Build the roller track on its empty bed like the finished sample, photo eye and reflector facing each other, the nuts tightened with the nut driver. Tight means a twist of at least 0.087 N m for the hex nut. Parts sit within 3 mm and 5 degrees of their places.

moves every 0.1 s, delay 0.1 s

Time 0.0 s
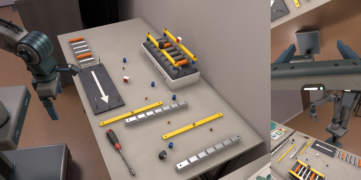C546 R437644370501600497515497401110e354572396

hold
B501500497
B502500490
B504500478
R500500499 B506500466
B508500455
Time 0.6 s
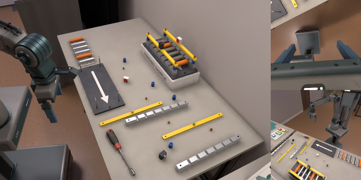C546 R437644366501600497511497401110e355572396

B510499446
R500500499 B512499438
B513499431
B514499425
B515499420
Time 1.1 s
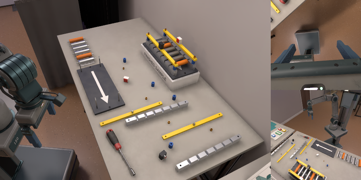C546 R434644343501600497490497401110e359572389

B516499416
B517499414
B517499413
B516499415
B515499418
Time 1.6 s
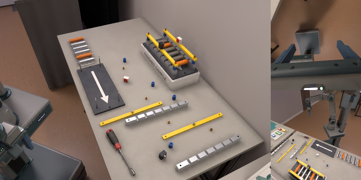C546 R421644312500600497462497408110e363572379

R499500500 B515499422
B514499428
B512499435
B510499443
R500499501 B509499452
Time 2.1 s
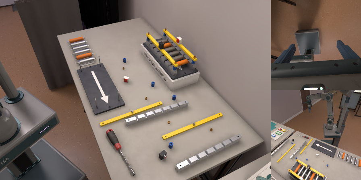C546 R403644289499600497439497421110e364572369

B508499463
B506499474
B503500485
R501500501 B501500496
B501500506
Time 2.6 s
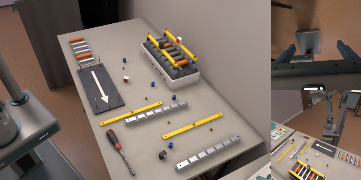C546 R394644282499600497431497427110e363572364

B503500516
B505500526
R501500500 B507500535
B509500543
B510500550
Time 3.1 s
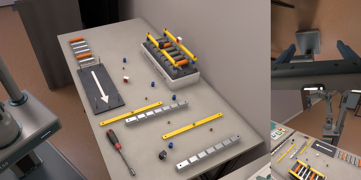C546 R404644285499600497437497422110e366572364

B512500558
B513500565
R501500500 B515501571
B516501577
B517501582
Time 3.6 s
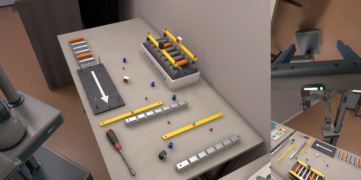C546 R431644296499600497455497411110e376572365

B517501585
R500500501 B518501588
B519501590
B519502592
B519502592
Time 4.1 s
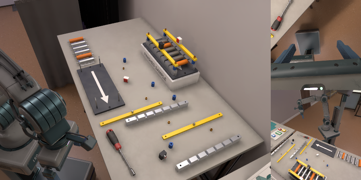C546 R462644320500600497483497401110e389572370

B518502590
B518502586
B517502584
B517501579
B515501574
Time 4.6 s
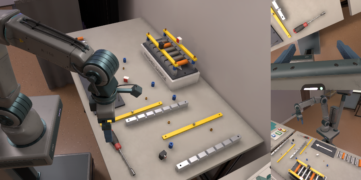C546 R485644354501600497514497401110e401572379

B514501568
B513501562
B512501554
R500500499 B510501545
B508501537
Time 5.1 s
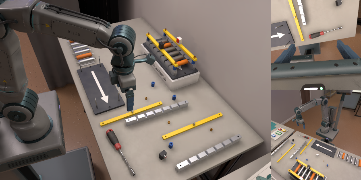C546 R495644382502600497535497407110e407572389

B506501528
R500500499 B504501520
B502500511
R500500498
hold
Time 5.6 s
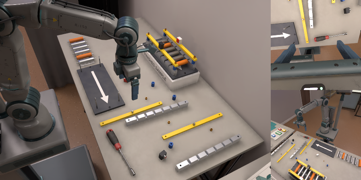C546 R497644392502600497543497410110e409572393

hold
hold
R511507495
R524514490500500499460
R540523484501500498460
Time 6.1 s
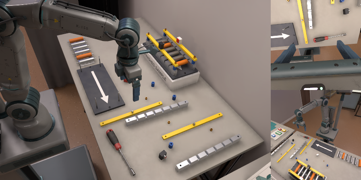C546 R500646390502600498543497410110e411572393

R549527481502500496460
R555529480502499495462
R557529481503499494500
R557529481503499493500
R557529480503500492500
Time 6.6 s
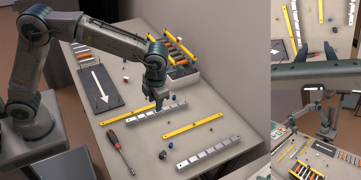C546 R526659381509600502543498410043e434580393

R557530480503500491500
R558531479504499491500
R557531479504499491500
R557531479504499491500
R557531479504499491500
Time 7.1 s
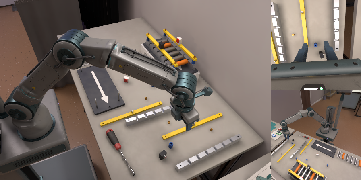C546 R555675371522597508544497410043e456596386

R556531479504499491500
R554533480504500491500
R548534484503500492500
R532532489502500495500
R516526495
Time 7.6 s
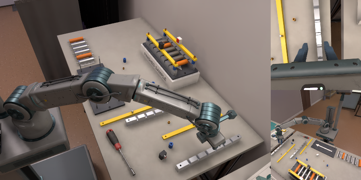C546 R581691362534593514544497410043e475623374

R505514499
R502505500
R501500501
R500500500
hold
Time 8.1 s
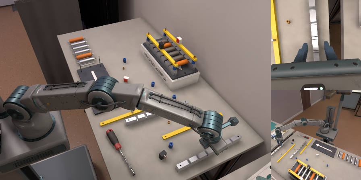C546 R583697361535592514544497410043e478631372

R500506501
R500513502
R501521503
R501524502
R500521501
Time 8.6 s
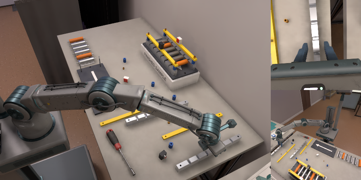C546 R584703362535592514544497410043e479632373

R500513500500500499500
R500505500
hold
hold
hold
R500500500500500500460
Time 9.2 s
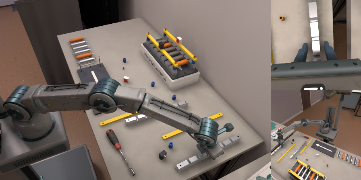C546 R584708362536592515544497410043e479634373

R500500500500500500460
R500500500500500500462
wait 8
R500500501
hold
hold
R496491505500499500500
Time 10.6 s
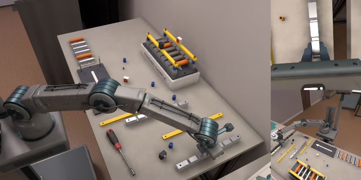C546 R584708362536592514544497410018e479634373

R490481510500496500500
R478473521500490500500
R465472532500485500500
R455475541500481500500
R450476546500479500500
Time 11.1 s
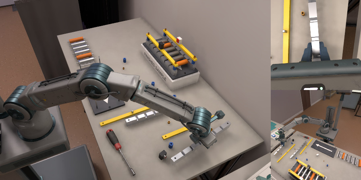C546 R573699372534592520558497418018e474620375

R449478547500479500500
R450479547500479500500
R449481548500479501500
R448482549500479501500e469469515
R448482549500479500500
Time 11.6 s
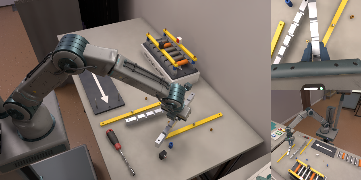C546 R547689396524592530584496445018e457597380

R448483549500479500500
R448483547500479500500
R448483547500479501500
R449483547500479501500
R450484547501479500500
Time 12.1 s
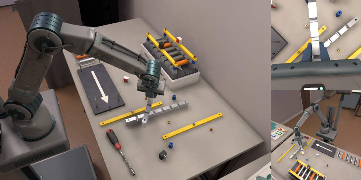C546 R520681420511592536598496479018e440584387

R450486548501479500500
R450486548500480500500
R449487548500480501500
R447489546500481501500
R447491545500481500500
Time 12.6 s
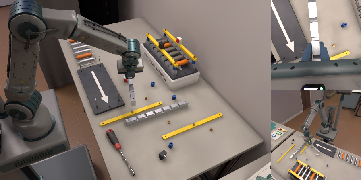C546 R493675444497592538599497516018e427577393

R449492545500482500500
R451495543501485500500
R456501538501488501500
R470509526500493500500
R486514514
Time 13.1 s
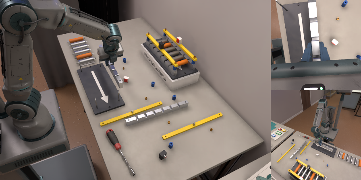C546 R468674465487592536591497541018e417574398

R496511504
hold
hold
hold
hold
hold
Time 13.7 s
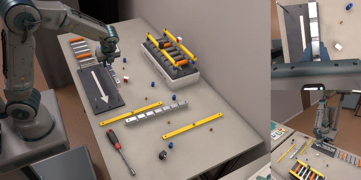C546 R466678467487593536591496542018e419575399

hold
R500498499
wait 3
R499505501501500501500
R499511502
R498516502
R498516501500499500500
R498513500
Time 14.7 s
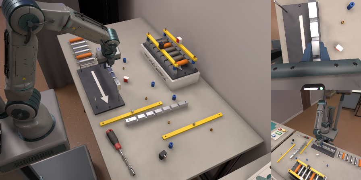C546 R466682467486592536591497542018e422576400

R500508500
R500505500
hold
hold
R500501500
R501497500
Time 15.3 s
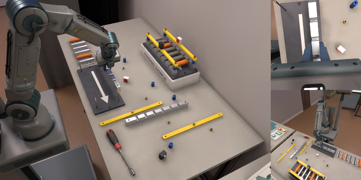C546 R465685467486592536590497543018e424577400

hold
R500496500
hold
R500498500
hold
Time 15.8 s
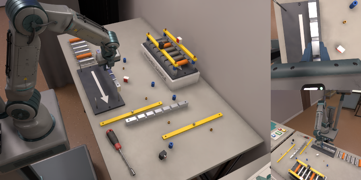C546 R465685468486592536590497543018e423576400

R500502499
R500504499501501500500
R500504499
R500503499
hold
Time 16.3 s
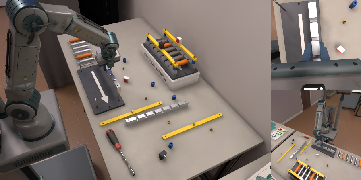C546 R465685468486592537591496542018e424577400

hold
R500499499
R500495499
hold
R500495500
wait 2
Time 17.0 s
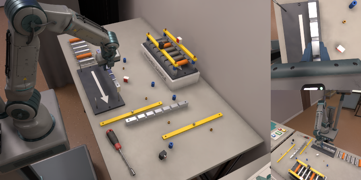C546 R465684467486592537591497542018e423576400

R500503499
R500507499500499500500
R500506499
R500504499
hold
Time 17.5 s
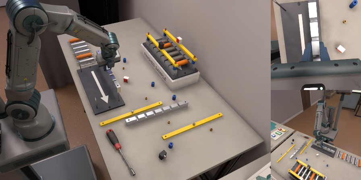C546 R465685467486592537591497542018e424577400

hold
R501496499499500500500
R501488499
R500481500
R499480500
R500487500
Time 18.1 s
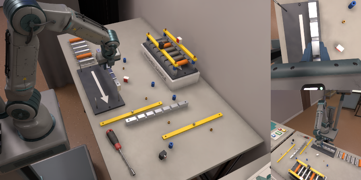C546 R466682467486592536591497542018e421576400

R500494500
hold
hold
R500506500
R500513500501500500500
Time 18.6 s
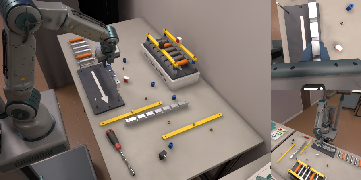C546 R466679467486592536591497542018e419575399

R500515500
R499511499
R499505499
hold
hold
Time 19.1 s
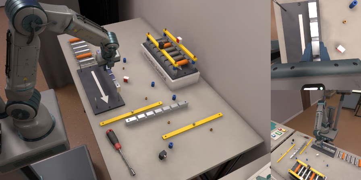C546 R465685467486592537591497542018e423576400

R501501500
R501503500
R500503500
hold
hold
R500502499
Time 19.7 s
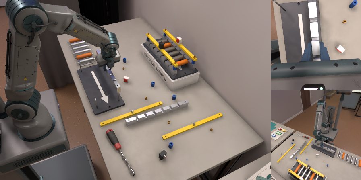C546 R465685467486592537591496542018e424576400

hold
R500501498
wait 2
R499500500
R499499500
hold
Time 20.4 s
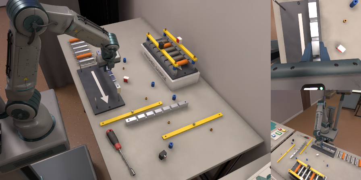C546 R465686467486592537591497542018e424577400

hold
R500506500
R500514500
R500523500
R500526500
R500529500
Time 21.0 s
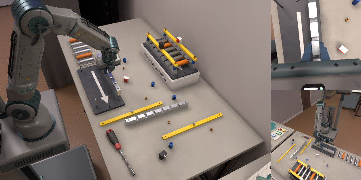C546 R465692467486592537591497542018e428578401

R500528500
R500522500
R500514500
R499506499
hold
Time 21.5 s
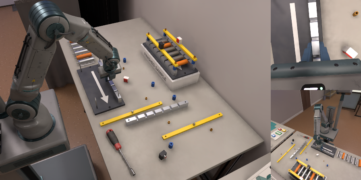C546 R466705467486592537591497542018e437583403

hold
hold
R500499500
hold
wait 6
R500499500500500500515
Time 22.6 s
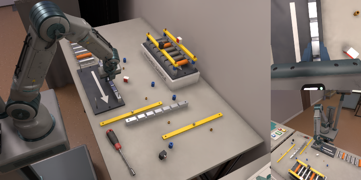C546 R465705467486592537591497542018e437583403

R500500500500500500512
hold
hold
hold
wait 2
R500488500
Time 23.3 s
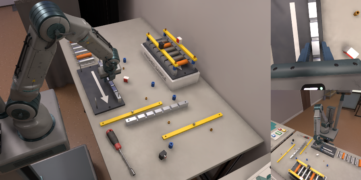C546 R465705467486592537591497542030e437583403

R503475497500502500500
R516466487497512499500
R532467474494525499512
R547475463492535499500
R554485456490540499500
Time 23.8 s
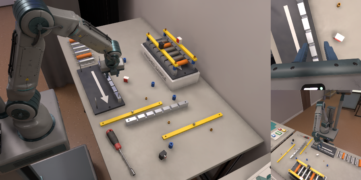C546 R474692460496594534598497520042e428578401

R557492453489542501500
R556495453489543502500
R555498452490543504500
R555500451490542505500
R554503451491541506500
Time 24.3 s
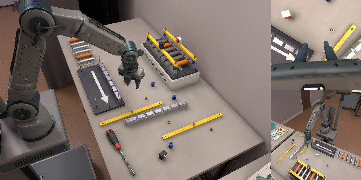C546 R503688437510599513586498449042e430579402

R552507452492539506500
R550512455494535506500
R546516460496529506500
R532519473498518503500
R516520486499507501500
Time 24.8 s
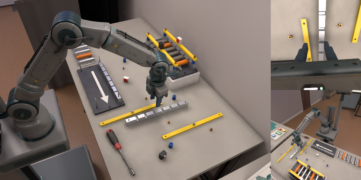C546 R529694414502600498541498409042e449591405

R504513496
R501506500
hold
hold
hold
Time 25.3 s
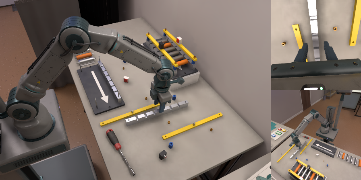C546 R531698412502600498539497408042e455596405

hold
R500506500
R500513500
R500520500
R500522500500501499500
R500519500
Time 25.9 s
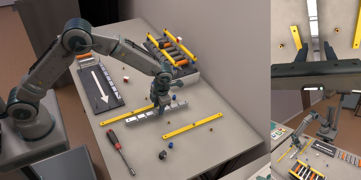C546 R531704413502600498539497408042e456597405

R500513500
R500506500
hold
hold
R500500500500500500460
R500500500500500500460
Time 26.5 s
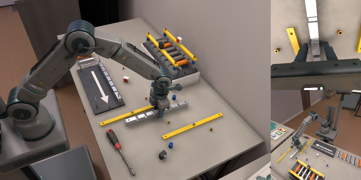C546 R531709413502600498538497408042e458599406

R500500500500500500460
R500499499500500500482
hold
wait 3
R498490501
R494479503500503500500
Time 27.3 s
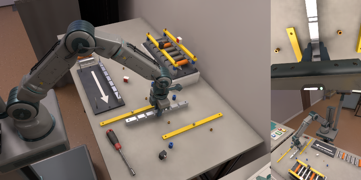C546 R531709412502600498538497408018e458599405

R484464508500509500500
R472454513500515500500
R461455518500521500500
R452462522500525500500
R446469524500527501500
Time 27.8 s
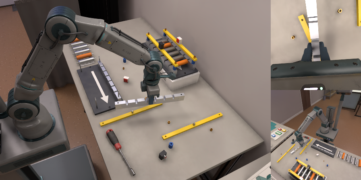C546 R519691418502600497515497401018e445588407

R443472525500528501500
R441475525500529500500
R441479526500530500500
R441482527501530501500
R441485528501530501500
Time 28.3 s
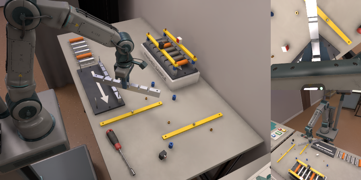C546 R490679430501600497464497407018e419576407

R441486528500529501500
R440487528500529501500
R441490528500528501500
R441494528500527500500
R444500527500523500500
